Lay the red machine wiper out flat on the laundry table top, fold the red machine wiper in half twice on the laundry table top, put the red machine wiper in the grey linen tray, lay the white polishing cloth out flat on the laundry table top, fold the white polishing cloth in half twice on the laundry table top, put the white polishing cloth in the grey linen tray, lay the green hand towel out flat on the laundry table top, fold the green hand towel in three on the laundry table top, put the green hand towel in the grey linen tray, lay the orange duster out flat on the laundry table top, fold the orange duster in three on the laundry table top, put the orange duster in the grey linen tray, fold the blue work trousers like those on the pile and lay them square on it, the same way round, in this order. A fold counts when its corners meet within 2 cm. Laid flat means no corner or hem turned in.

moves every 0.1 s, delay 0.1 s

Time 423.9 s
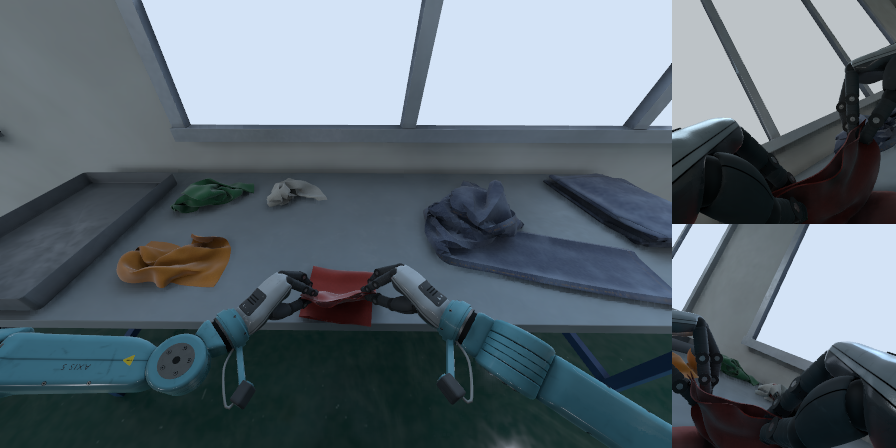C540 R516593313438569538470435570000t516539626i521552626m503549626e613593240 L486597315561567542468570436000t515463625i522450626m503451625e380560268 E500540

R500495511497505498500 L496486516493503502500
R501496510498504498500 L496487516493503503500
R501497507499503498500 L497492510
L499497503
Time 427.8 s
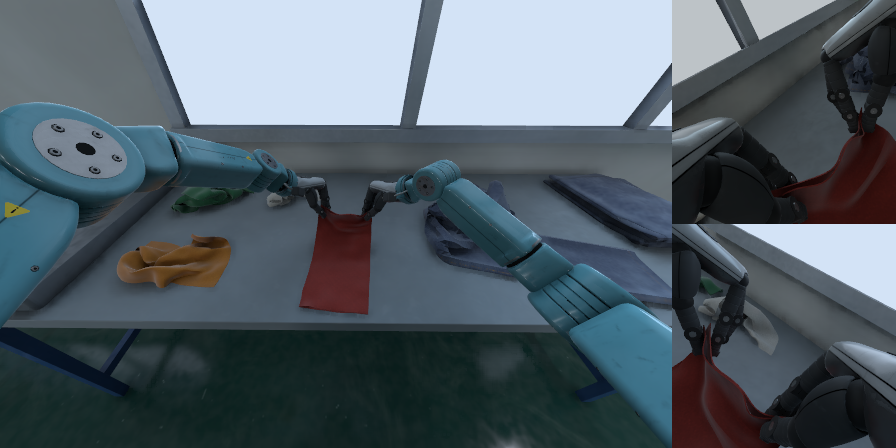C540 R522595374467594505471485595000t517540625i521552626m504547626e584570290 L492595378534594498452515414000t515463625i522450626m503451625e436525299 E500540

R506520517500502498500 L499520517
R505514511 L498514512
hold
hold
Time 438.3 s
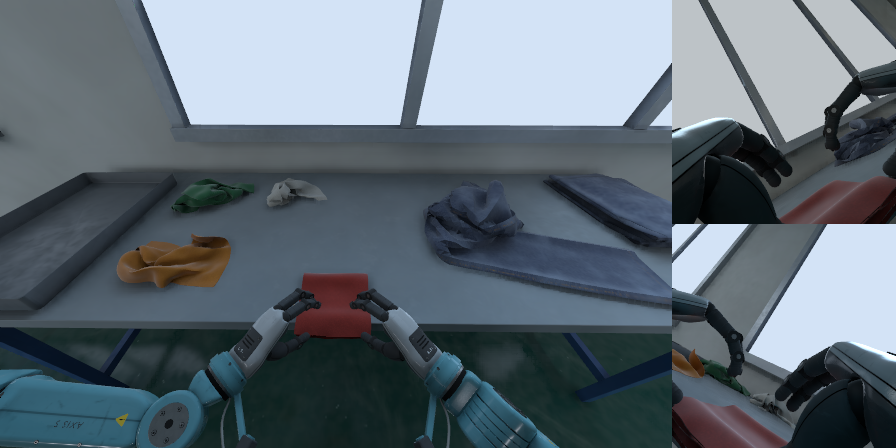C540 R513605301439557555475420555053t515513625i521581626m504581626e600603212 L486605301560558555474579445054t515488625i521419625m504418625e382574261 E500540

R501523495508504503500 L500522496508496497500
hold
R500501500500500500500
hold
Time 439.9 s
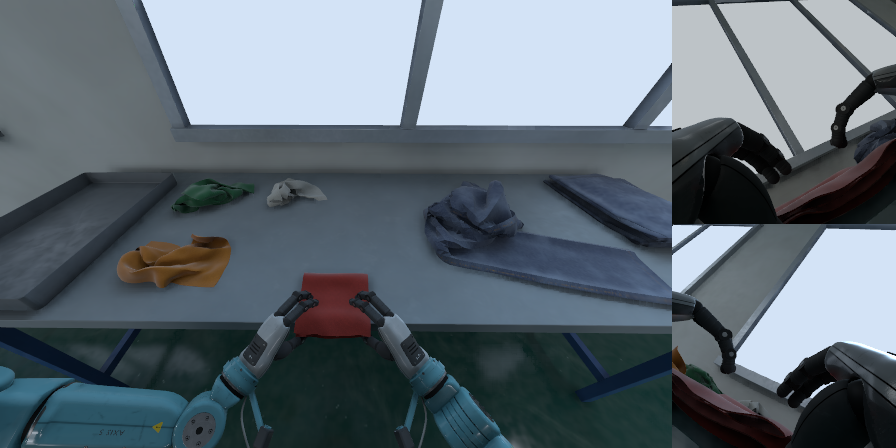C540 R512611308440548565481413546060t515509625i521585626m504585626e587609208 L485611308559548565481587454058t515490625i521417625m504416625e386580262 E500540

R501490498i500491500m500495500 L500490498m500505500e497494503
R501492499t500503500i500496500m500494500 L500492499t500496500i500505500m500505500
R501494501t500503500i500497500m500495500 L500494501t500496500m500505500
R500496502t500503500 L500496502t500496500
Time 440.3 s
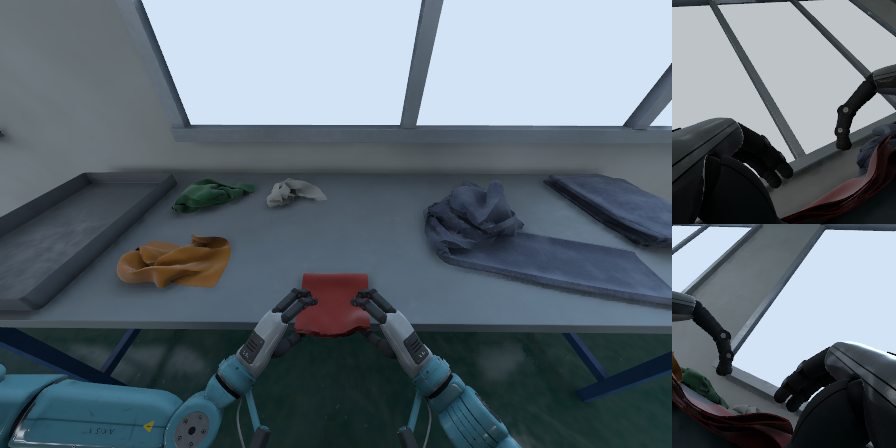C540 R513607307440548565481413546050t515513625i521577626m504578626e589608209 L485607307559548565481587453047t515485625i521423625m504422625e385578263 E500540

Rt500504500 L500498501t500495499i500503500
Rt500501500i500498500m500499500 Lt500489498i500507499m500503499
Rt500505499i500495499m500497499 Lt500486498i500509499m500504499
Rt500510499i500492499m500495499 Lt500502500i500498500m500499500
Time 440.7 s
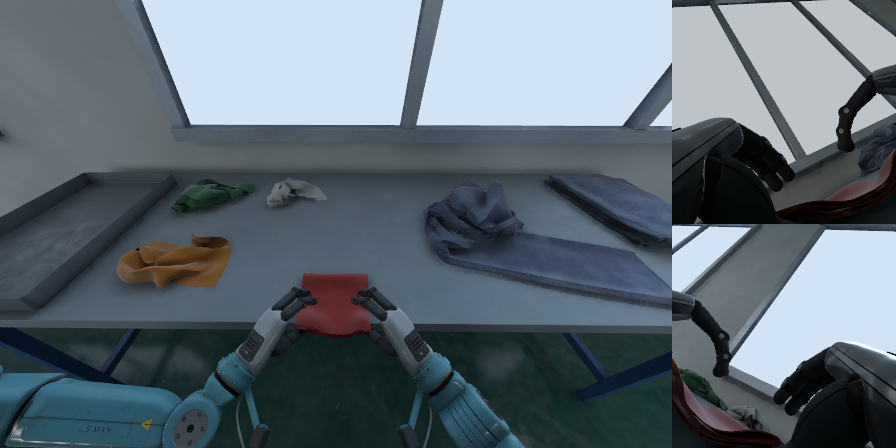C540 R512607308440548565481413546046t515515625i521575626m504575626e589608209 L485607308559548565481587454038t516480624i521427625m504425625e385577263 E500540

Rt499504500i500501500m500501500 Li500494501m500498501
hold
Rt500498500
hold
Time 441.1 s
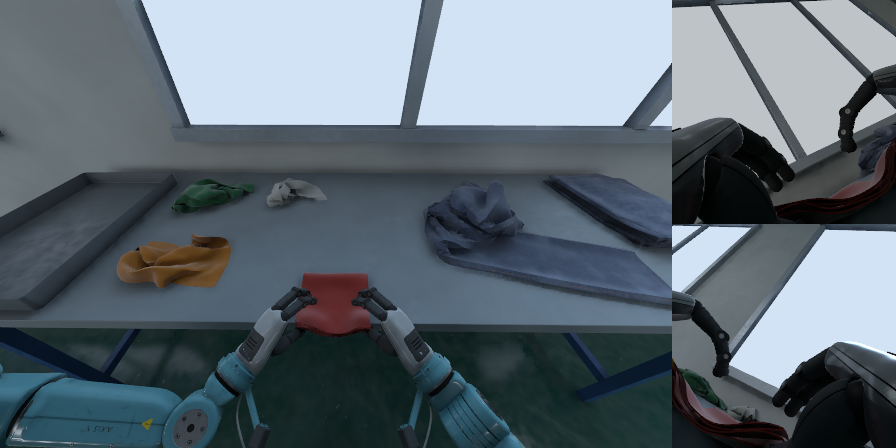C540 R512607308440548565481413546040t515520625i521574626m504575625e589608209 L485607308559548565481587454041t515481624i521425625m504425625e385577263 E500540

Rt500499500
hold
R501501500t500501500i500499500m500499500 Lt500496501i500504500m500504500
R501502499t500507499i500496499m500498499 L499502499t500494500m500502500
R501503499t500502500i500498500m500498500 L499503499t500499500i500501500m500502500
R500503498t500504500i500495500m500495500 L499504499t500496500i500505500m500505500
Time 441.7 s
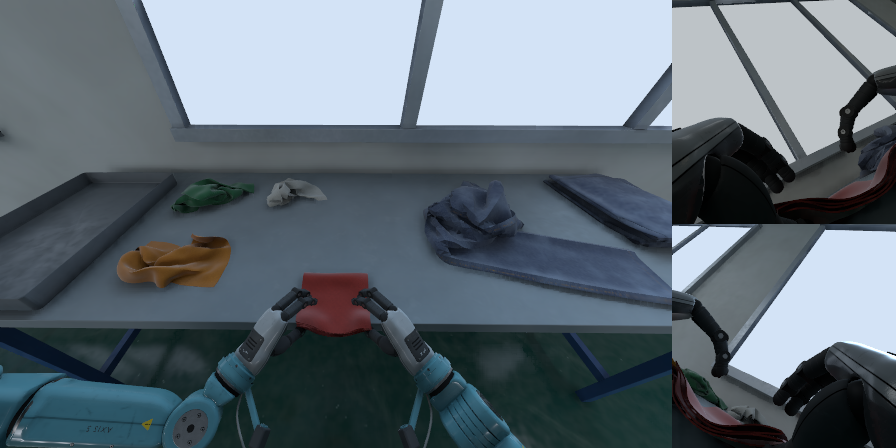C540 R513607308440548565481413546038t515520624i521573625m504574625e589608209 L485607308559548565481587454036t515478624i521428625m504427625e385577262 E500540

R501504498t500508500i500491500m500491500 L499504498
R501504499t500504500i500497500m500499500 L499504498t500494500i500505500m500505500
R501504499t501511498i500494499m500497499 L499504498t500493500i500508500m500508500
R501504499t500502500i500497500m500496500 L499504499t499490500i500505500m500505500
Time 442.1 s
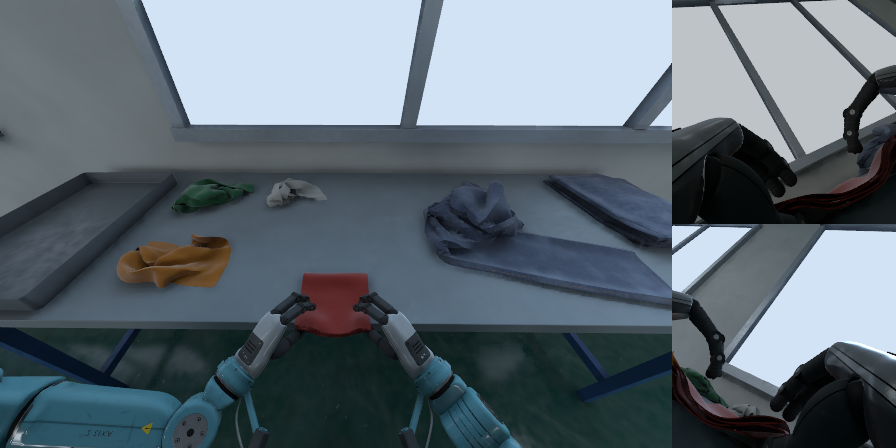C540 R513608307440548565481413546025t515527624i521566625m504568625e589608208 L485609307559548565481587454027t516474624i521433625m504432625e385578262 E500540

R501504498t500502500i500496500m500496500 L499504499t499496500i500505500m500506500
R501504498t499501501i500497501m500496501 L499504499t500496500i500505500m500506500
R501503499i500496500m500496500 L499503499t500496500i500505500
Rt500503500i500495500m500495500 Lt500496500i500506500m500506500
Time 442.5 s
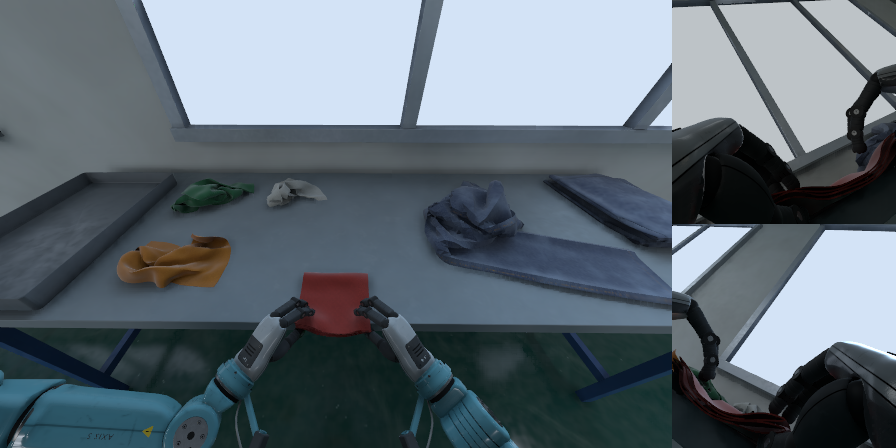C540 R513610306440548565481413546017t516531624i521562625m504564625e588608206 L484610307559547565481587454012t515467624i521439626m504440626e385579261 E500540

R500501500t500503500i500494500m500495500 Lt500496500i500506500m500506500
Rt500504500i500495500m500495500 L500500500t500495500i500506500m500506500
R500496502499500500500i500494500m500495500 L500496502499501501500t500495500i500507499m500507499
R499488508496499499500t499504500i500494500m500495500 L500489507496502502500i500508498m500507498
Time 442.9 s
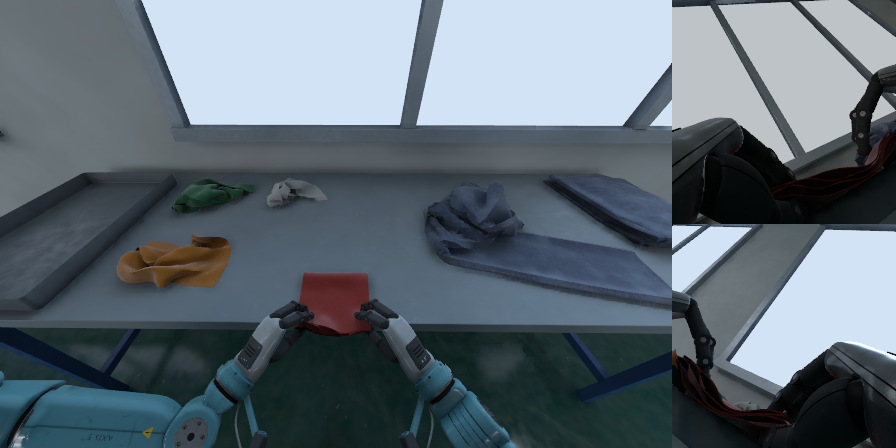C540 R514610306440548565481414546006t516536624i521555626m504557625e589608207 L484611306559548565481586454004t515464625i521446626m504446627e385578261 E500540

R498481513493497498500t499504500i500493499m500495500 L500482512493502502500t500490497m500505498
R499479514492497498500t499505500i500493498m500494500 L501479514492503502500t502477492i498514495m501509496
R499479514492497498500t500502499m500494499 L501479513492503502500t503468486i497521491m501512494
R499479513492497497500i499496499m500493499 L501479513493503502500t503466484i497522489m501512493e494478509
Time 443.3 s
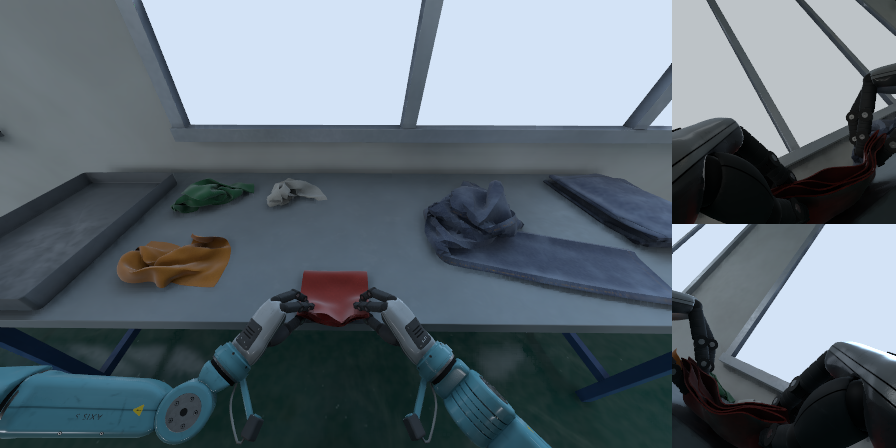C540 R513603311440555558477419554003t515535626i522552626m504552626e600605223 L484603311560555558477581446001t515465626i521448626m504449627e382571263 E500540

R500477513492497497500t501516495i498489496m500496497 L501477514492503503500t504465484m502512493
R500472515491497496500t502527491i498483493m501494496e525472554 L500472515490503504500i497521490
R500468517489497495500t504535485i497479490m501492494 L499468516489503505500
R501468518488497494500t504534485 L499466517489503506500
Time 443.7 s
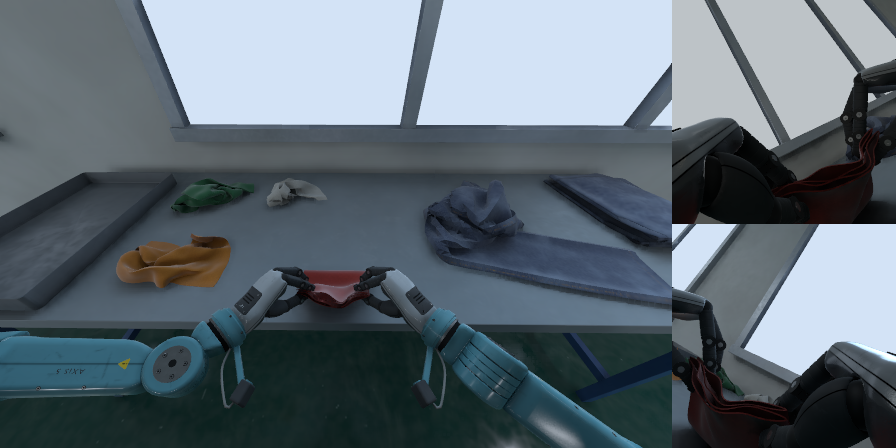C540 R513594316440563549472426561001t515534625i519551626m504551626e608598239 L485595316560564549471574439000t517464626i522448626m505450626e380562266 E500540

R501468518488496494500 L500466518488503506500
R501467518489496495500 L500467518488503506500e503451512
R501467517489497495500 L501469516489503505500e506450511
R500468514490498495500 L502471514489502505500
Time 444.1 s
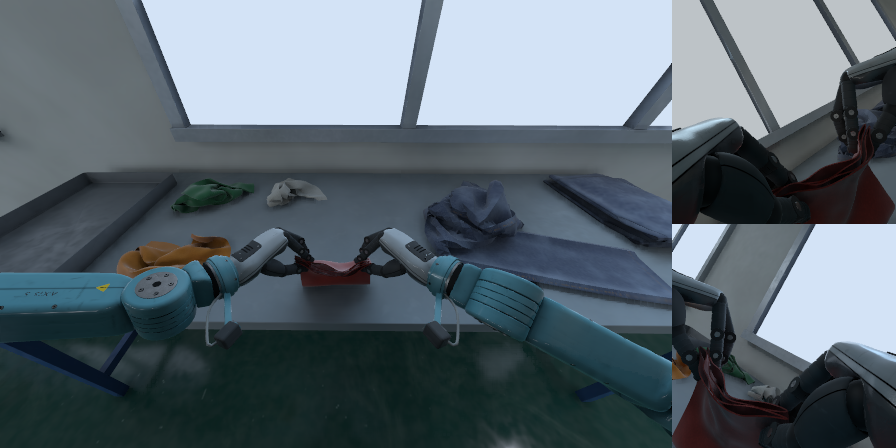C540 R513580324444576533462442572001t516535625i522551626m505551625e613578264 L484580324555577533462558428000t517464626i522448626m507450626e380539272 E500540

R499470511490498494500 L501472512489501506500
R499471510490498494500 L501471511490501506500
R499471511490498495500 L501471511490502506500
R499471511490498495500i496479490 L501472511490502506500
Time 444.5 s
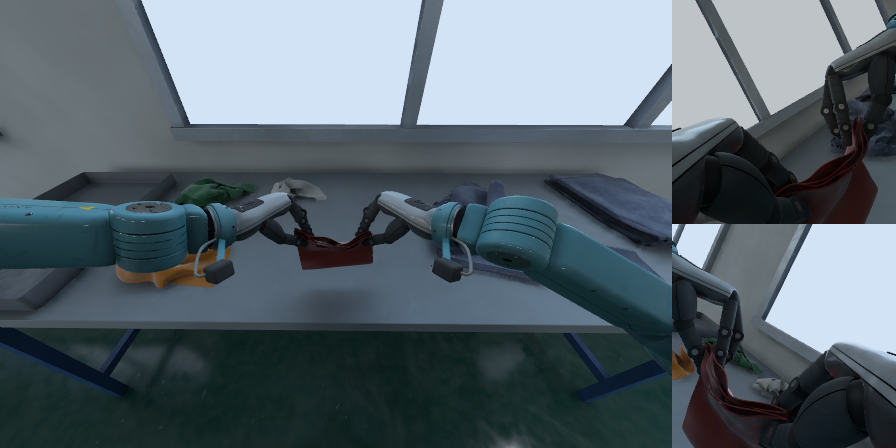C540 R513569328450584521457455578001t516535625i522551626m505551625e611568274 L485569327550584521456546422000t517464626i522449626m507450626e384523273 E500540

R500477509492499496500 L500476510492500504500
R501487504 L500486505496499502500
hold
L499500500
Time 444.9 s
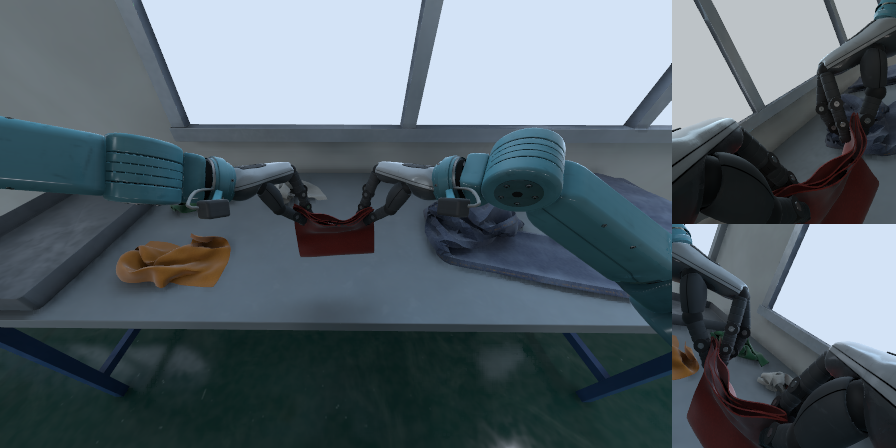C540 R513560331454588511453466582001t516535625i522551626m505551625e607560281 L485560331545588511453534419000t517464626i522449626m507450626e393502271 E500540

hold
L500500500
hold
hold
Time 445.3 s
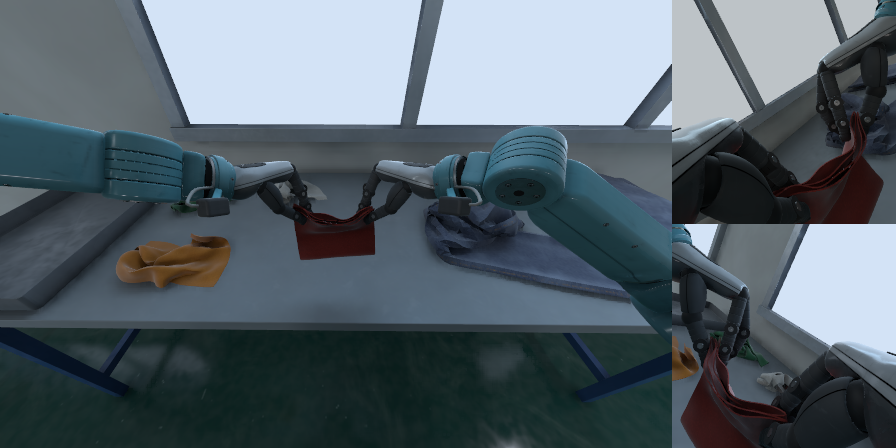C540 R513560331454588511453466582001t516535625i522551626m505551625e607560281 L485560331545588511453534419000t517464626i522449626m507450626e393502271 E500540

hold
hold
hold
hold
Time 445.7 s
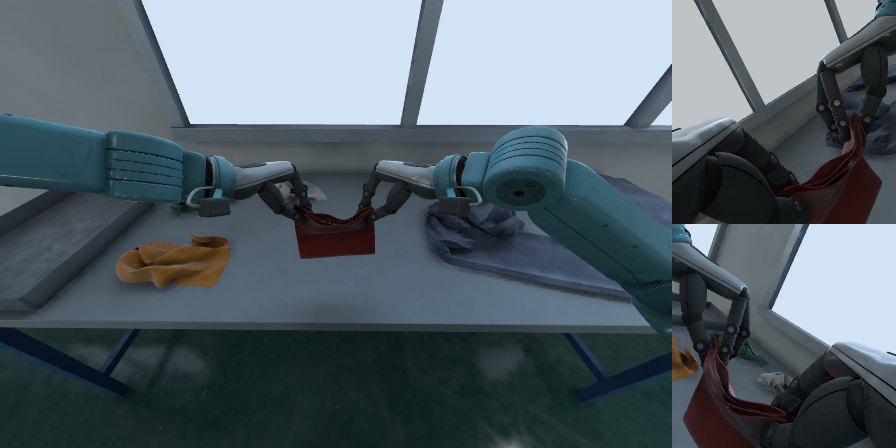C540 R513560331454588511453466581001t516535625i522551626m505551625e607560281 L485560331545588511453534419000t517464626i522449626m507450626e393502271 E500540

B500501500
B501504500
R499500500 B502509500
B502515500
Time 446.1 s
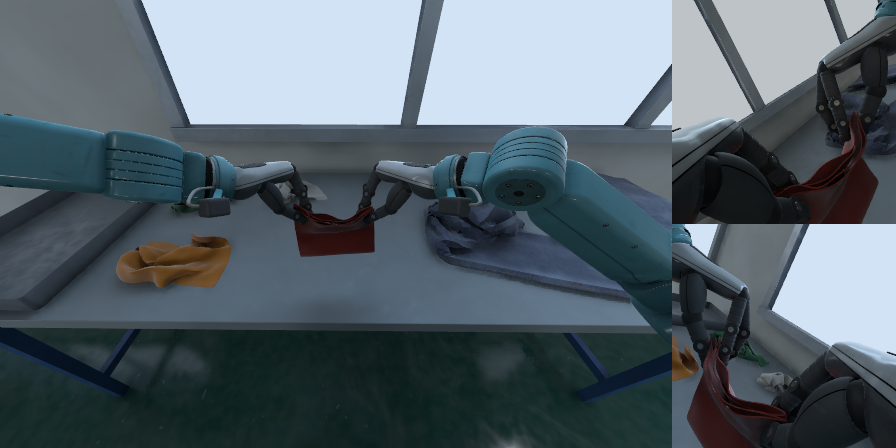C540 R513560331454588511453466581001t516535625i522551626m505551625e606560281 L485560331545588511453534419000t517464626i522449626m507450626e392502271 E500540

B503521500
B504526500
B505531501
B506536501
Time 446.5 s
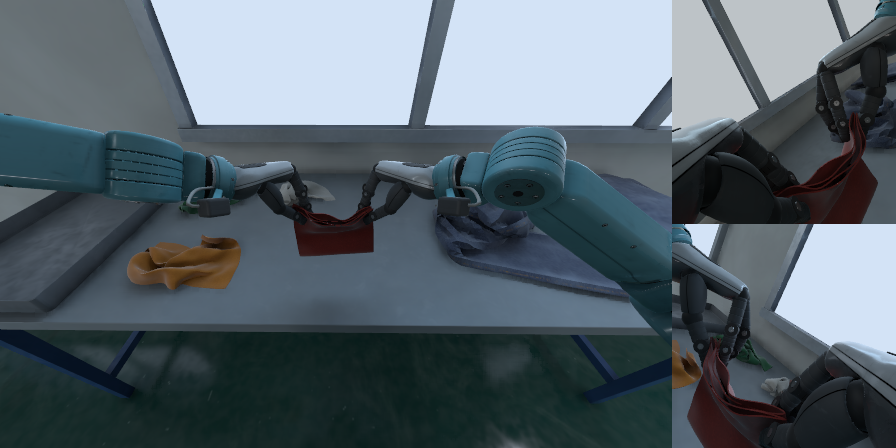C540 R513560331454588511453466581001t516535625i522551626m505551625e607560281 L485560331545588511453534419000t517464626i522449626m507450626e393502271 E500540

B506541500
B507545500
R500500500 B508549501
B508553501
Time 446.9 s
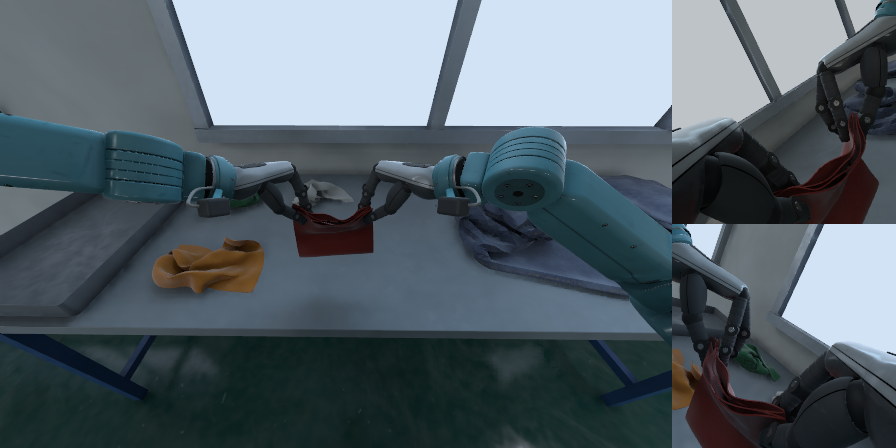C540 R513560331454588511453466581001t516535625i522551626m505551625e607560281 L485560331545588511453534419000t517464626i522449626m507450626e393502271 E500540

B509557500
B509560500
B510563501
B510565501
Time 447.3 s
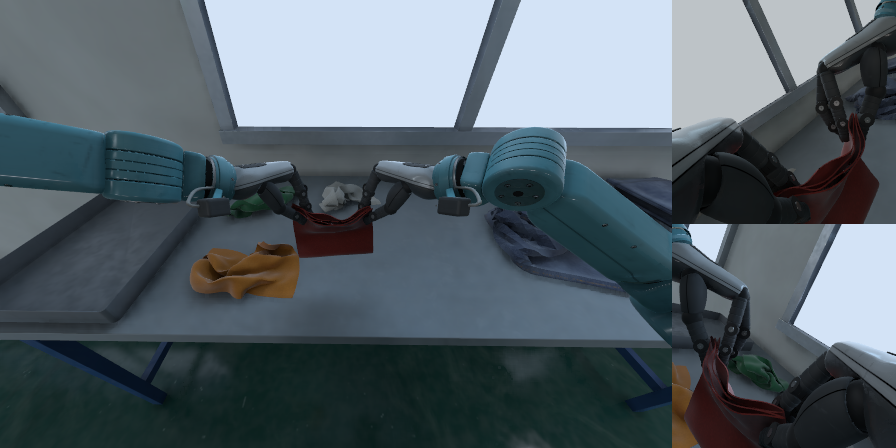C540 R513560331454588511453466581001t516535625i522551626m505551625e603560282 L485560331545588511453534419000t517464626i522449626m507450626e389502271 E500540

B510567501
B511569501
B511571501
B511572500
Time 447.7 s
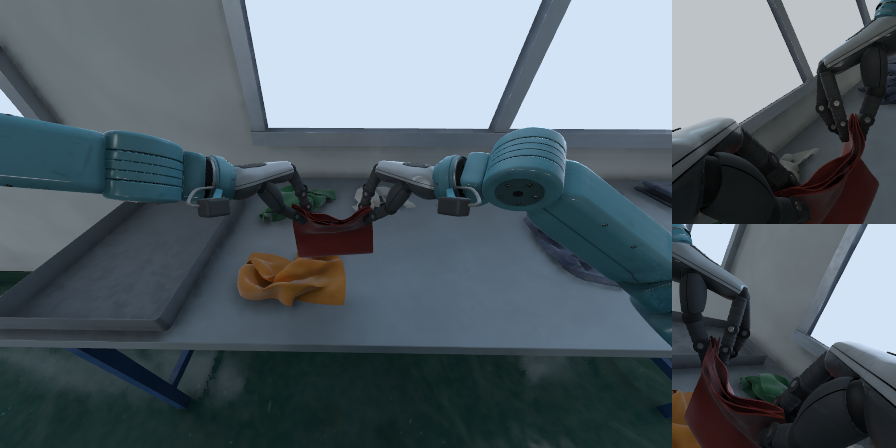C540 R513560331454588511453466581001t516535625i522551626m505551625e607560281 L485560331545588511453534419000t517464626i522449626m507450626e393502271 E500540

B511572500
B511572501
B511572501
B511571501
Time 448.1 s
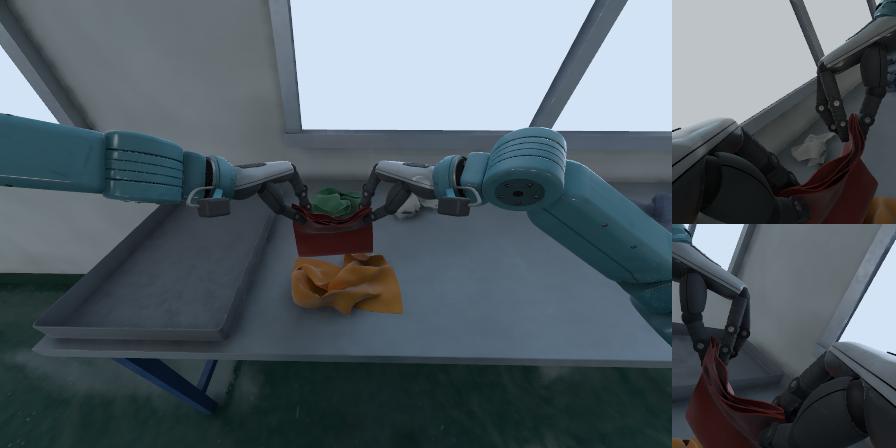C540 R513560331454588511453466582001t516535625i522551626m505551625e603560282 L485560331545588511453534419000t517464626i522449626m507450626e389502271 E500540

B511570501
B511568501
B511566500
B510563500
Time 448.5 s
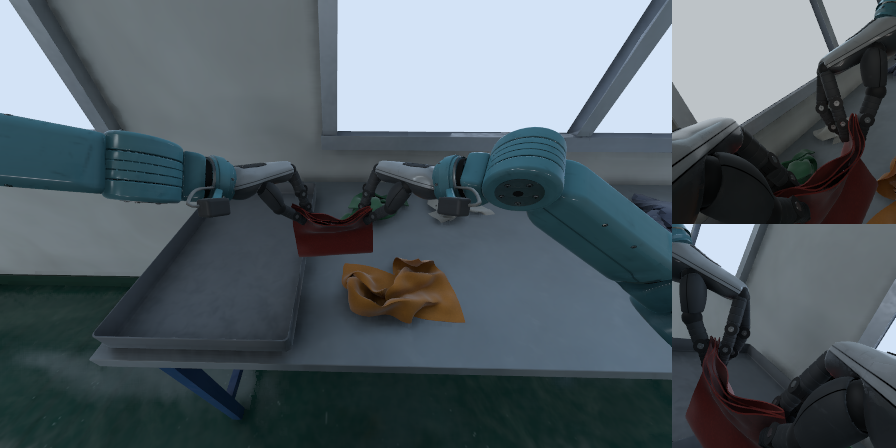C540 R513560331454588511453466581001t516535625i522551626m505551625e607560281 L485560331545588511453534419000t517464626i522449626m507450626e393502271 E500540

B509561501
B509558501
B508554500
B508550500
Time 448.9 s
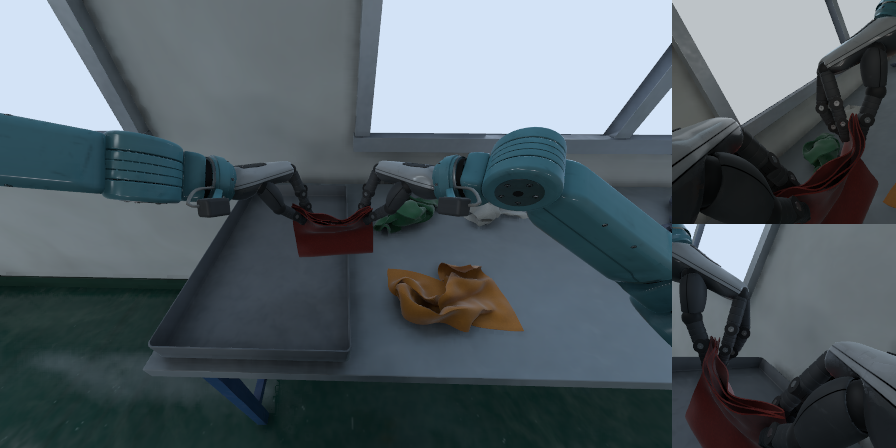C540 R513560331454588511453466581001t516535625i522551626m505551625e604560282 L485560331546588511453534419000t517464626i522449626m507450626e390502271 E500540

B507546501
B507542501
B506537500
B505532500
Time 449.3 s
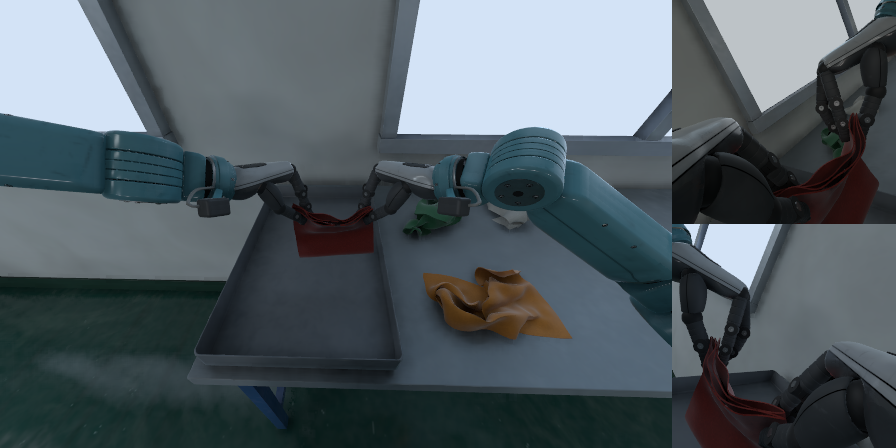C540 R513560331454588511453466582001t516535625i522551626m505551625e607560281 L485560331546588511453534419000t517464626i522449626m507450626e393502271 E500540

B504527500
B503522500
B502516500
B502511501
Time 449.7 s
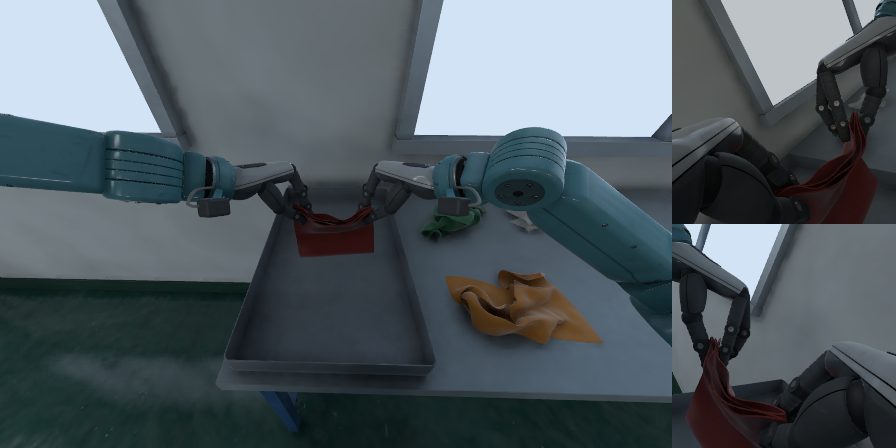C540 R513560331454588511453466582001t516535625i522551626m505551625e607560281 L485560331546588511453534419000t517464626i522449626m507450626e393502271 E500540

hold
hold
hold
hold
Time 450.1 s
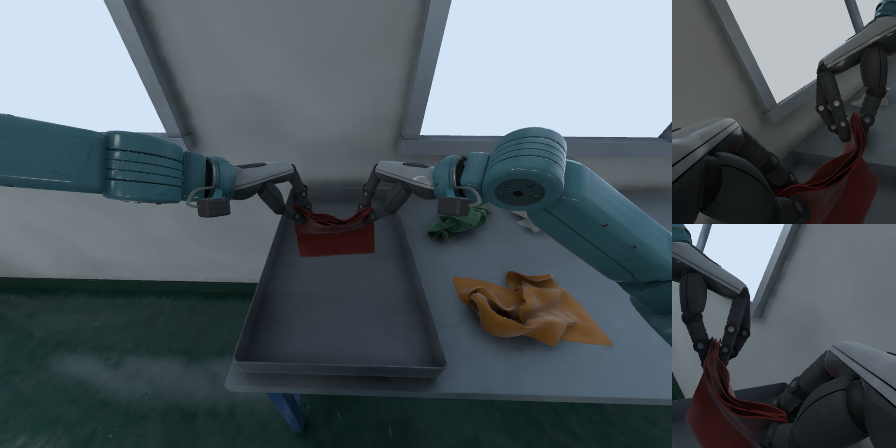C540 R513560331454588511453466582001t516535625i522551626m505551625e607560281 L485560331545588511453534419000t517464626i522449626m507450626e393502271 E500540

hold
hold
hold
hold
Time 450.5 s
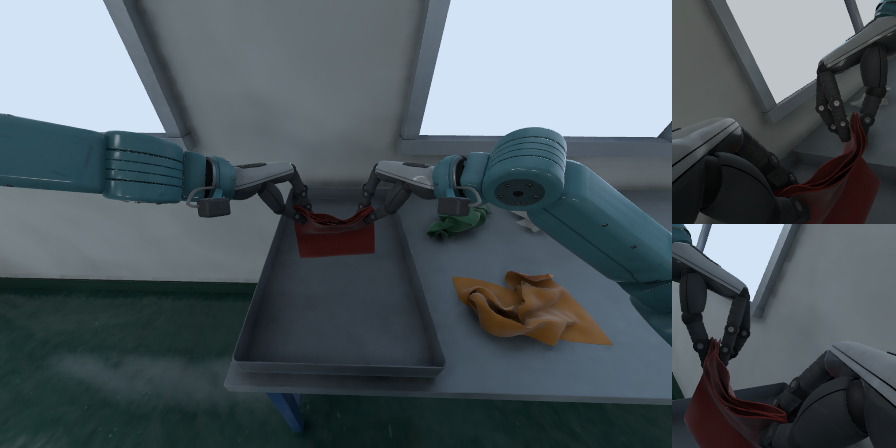C540 R513560331454588511453466582001t516535625i522551626m505551625e607560281 L485560331545588511453534419000t517464626i522449626m507450626e393502271 E500540

hold
hold
hold
hold
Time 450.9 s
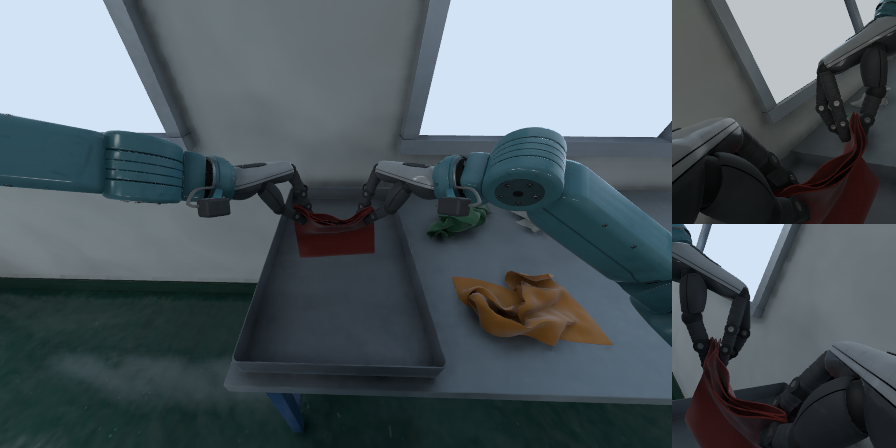C540 R513560331454588511453466582001t516535625i522551626m505551625e607560281 L485560331545588511453534419000t517464626i522449626m507450626e393502271 E500540

hold
B505504499
B515513497
B525522495
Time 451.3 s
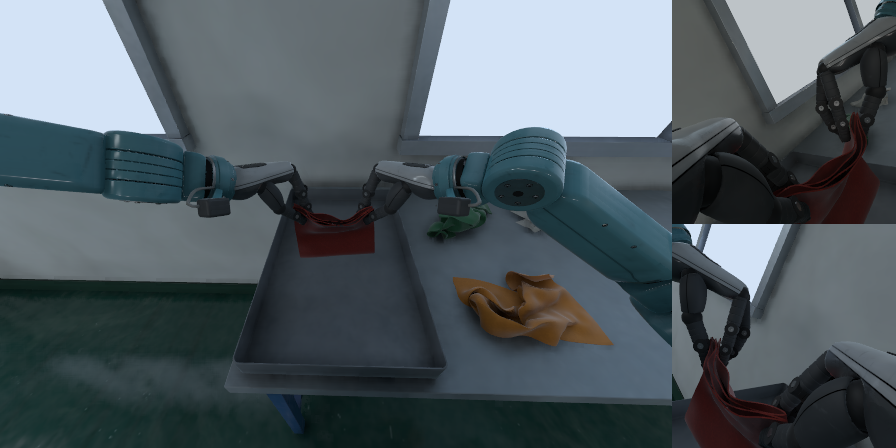C540 R513560331454588511453465581001t516535625i522551626m505551625e607560281 L485560331545588511453535419000t517464626i522449626m507450626e393503270 E500540

B531527494
B528525495
B519516497
hold
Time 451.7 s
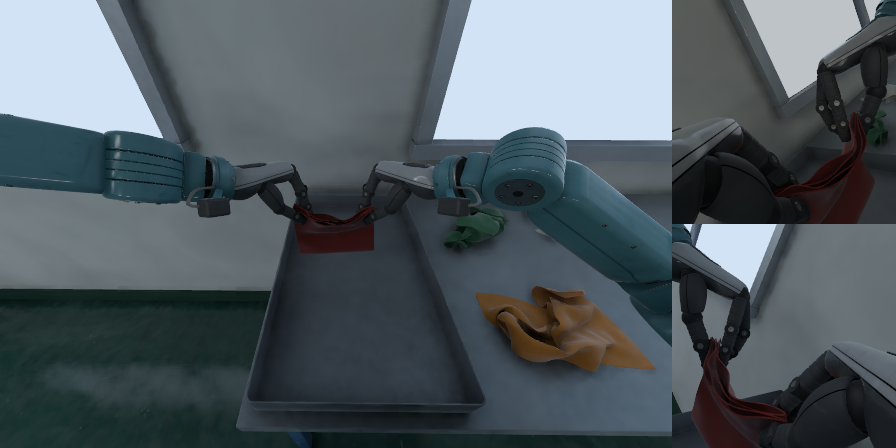C540 R513560330454588511453466582001t516535625i522551626m505551625e608560281 L485560330546588511453534419000t517464626i522449626m507450626e393502270 E500540

hold
hold
hold
hold
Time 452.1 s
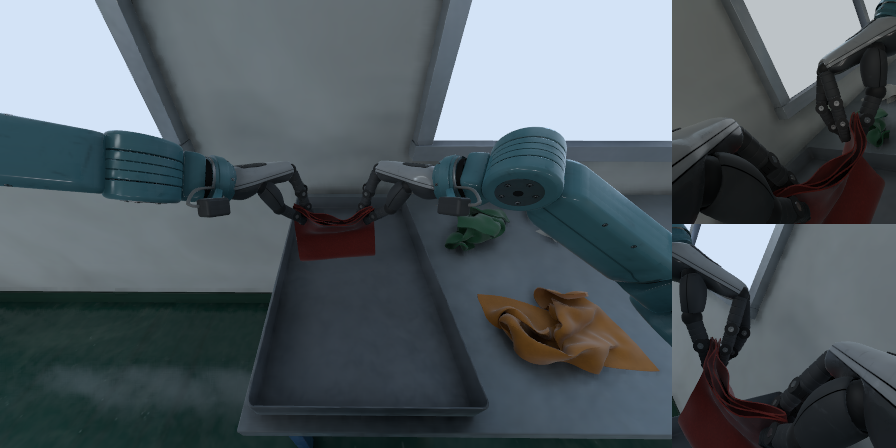C540 R513560331454588511453466581001t516535625i522551626m505551625e607560281 L485560331545588511453534419000t517464626i522449626m507450626e393502271 E500540

hold
hold
hold
hold
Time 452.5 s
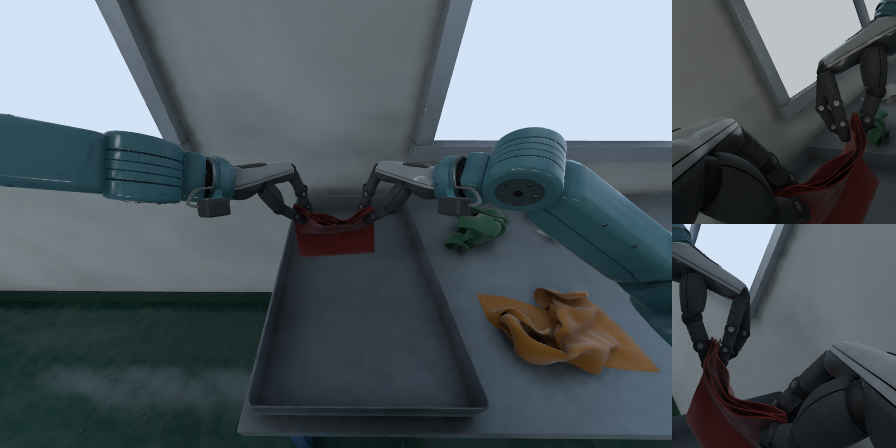C540 R513560331454588511453466581001t516535625i522551626m505551625e607560281 L485560331545588511453534419000t517464626i522449626m507450626e393502271 E500540

hold
hold
hold
hold
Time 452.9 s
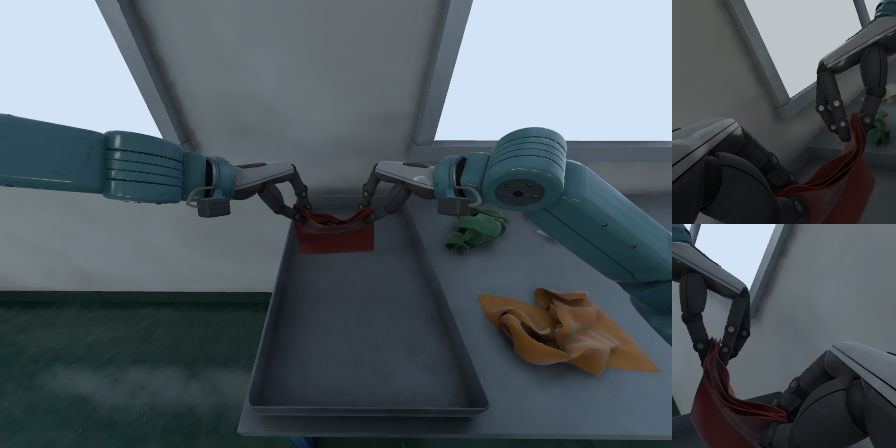C540 R513560331454588511453466581001t516535625i522551626m505551625e607560281 L485560331545588511453534419000t517464626i522449626m507450626e393502271 E500540

hold
hold
hold
hold
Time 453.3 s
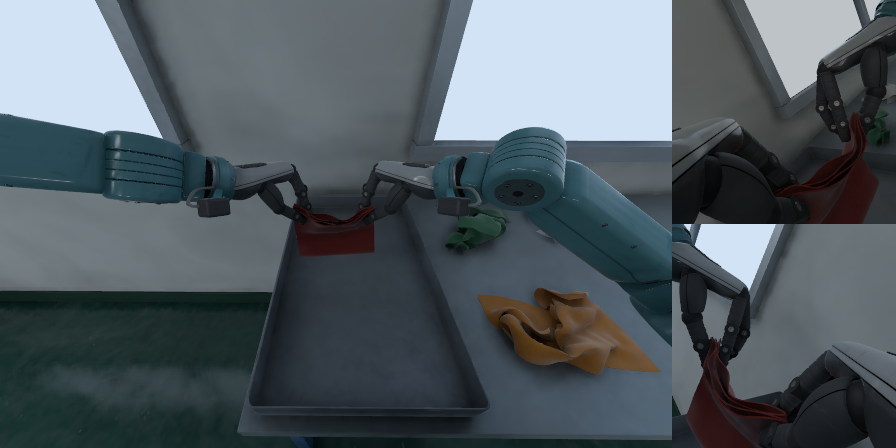C540 R513560331454588511453466581001t516535625i522551626m505551625e607560281 L485560331545588511453534419000t517464626i522449626m507450626e393502271 E500540

hold
hold
hold
hold
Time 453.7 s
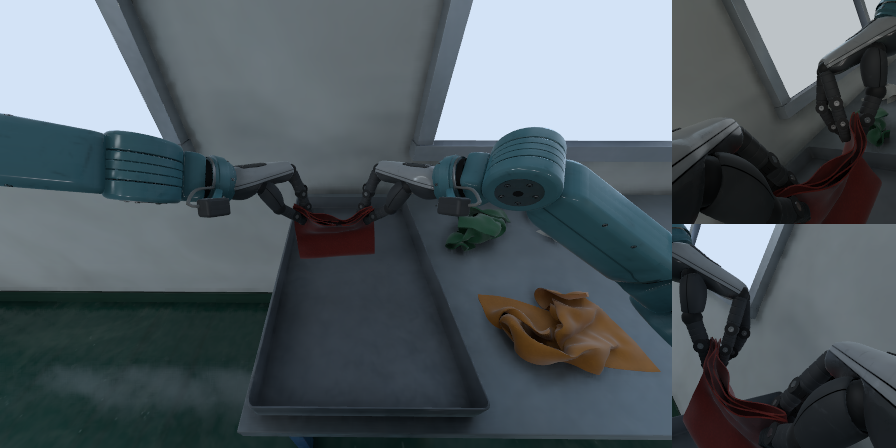C540 R513560331454588511453466581001t516535625i522551626m505551625e607560281 L485560331545588511453534419000t517464626i522449626m507450626e393502271 E500540

hold
hold
hold
hold
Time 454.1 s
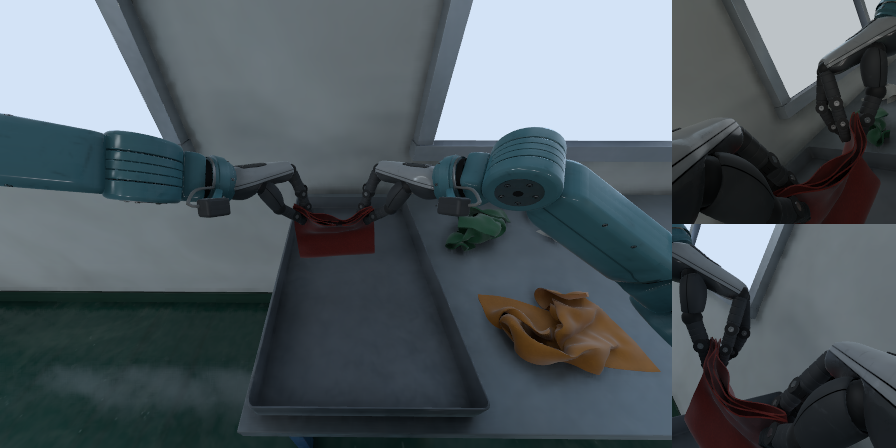C540 R513560331454588511453466581001t516535625i522551626m505551625e607560281 L485560331545588511453534419000t517464626i522449626m507450626e393502271 E500540

hold
R498502518501500501500 L498502518502496501500
R497503536503500501500 L497503536504493502500
R495505544503500501500 L496504544505491502500
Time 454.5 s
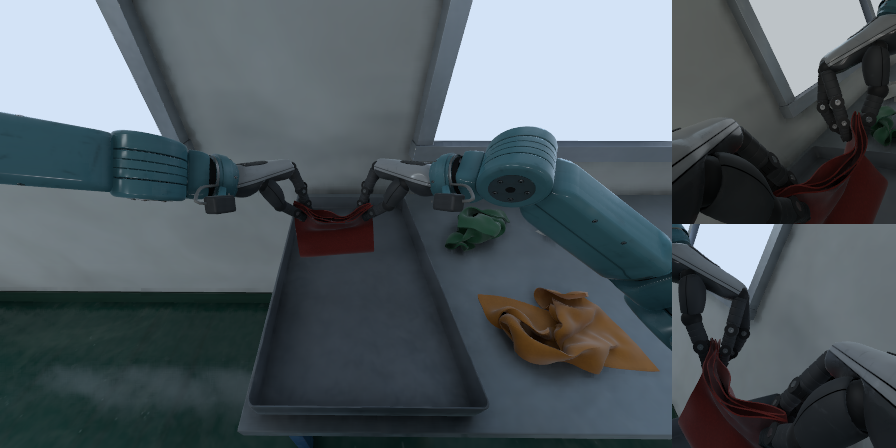C540 R513561338453588512454464581001t516535625i522551626m505551625e604561283 L484561338544589516457536417000t517464626i522449626m507450626e394504274 E500540

R495505544503500502500 L496503543505491502500
R494504544504500502500 L495503541505491503500e514509517
R494504545504500501500 L495504541505491503500e514509516
R494504545504500501500 L495505542506491502500e515511517
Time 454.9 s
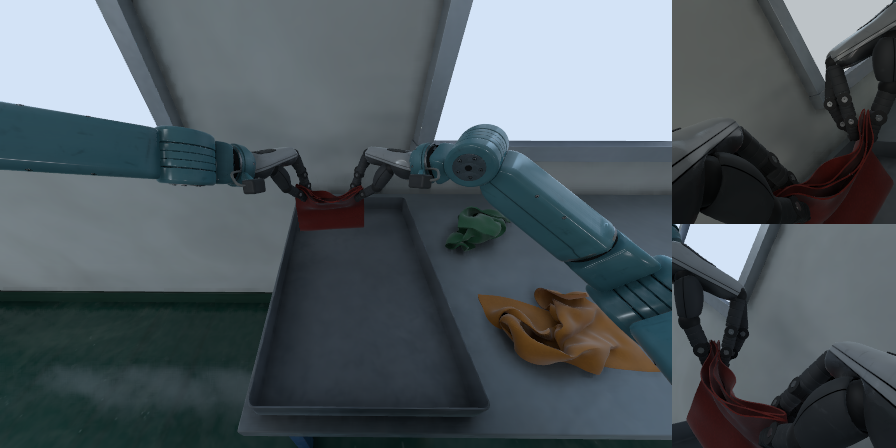C540 R510562356451586516454460579001t516535625i522551626m505551625e596562288 L482562356537589527466540415000t517464626i522449626m507450626e400508281 E500540

R495504544504500502500 L495505542506491502500e517512517
R496508543504500503500 L496508542505490503500
R498513543504500503500 L497514543504489505500
R498513543504500504500 L499514543505489505500
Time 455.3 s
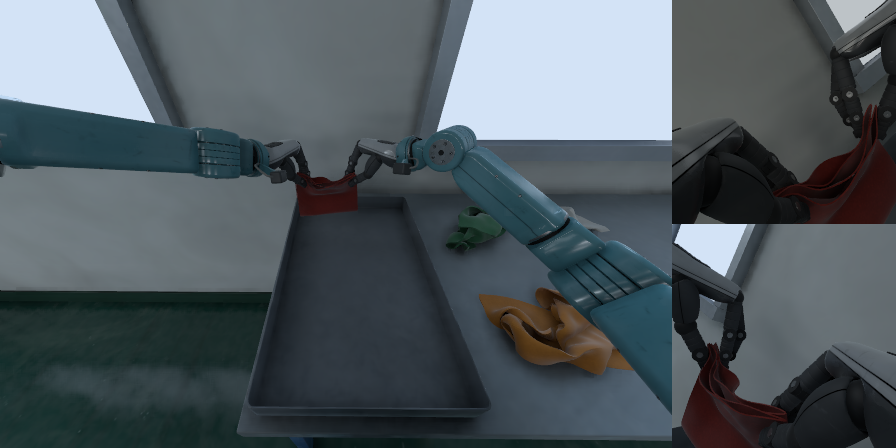C540 R508565374448583519455454577001t516535625i522551626m505551625e586561293 L480565374529588537476544414000t517464626i522449626m507450626e409513288 E500540

R497513542504500504500 L500515541505489505500
R498514540504500503500 L500514539505489504500e531518517
R500513538504500503500 L499513537505490504500
R500514524504499502500 L500513524504491504500
